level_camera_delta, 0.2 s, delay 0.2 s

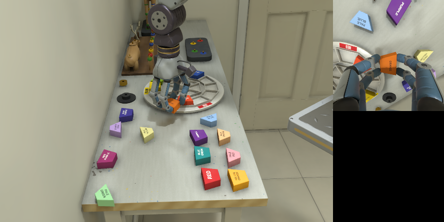R -9 483 808, 0 100 -1, -68 0 -73, 33, tips 19 -25 146, 18 24 146, -18 24 146, -18 -25 146. Base. Camera 550, -2 54 84, 100 5 0

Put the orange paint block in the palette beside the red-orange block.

R496504581500477500485t500508498i500489497m500489497r500511497
